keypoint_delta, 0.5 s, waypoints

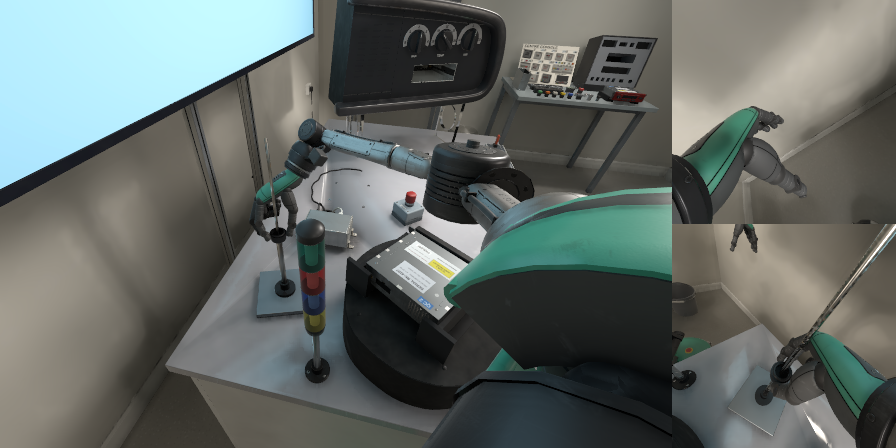R -116 439 499, 7 95 -31, -97 0 -25, 33, tips 15 24 125, 24 71 125, 6 72 125, -10 40 66, -21 39 59. L -497 465 48, 1 100 -1, 97 -1 -23, 96, tips 15 12 123, 21 -106 124, 4 -106 125, -13 -107 122, -28 -104 102. Base. Head -42 38. Camera 1411, 2 64 77, 100 -3 0

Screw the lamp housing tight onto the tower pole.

R503500499482499495517500507t501514496i499494499m500492498r500500496l501500497 L501499499500501500500500501 B500500500
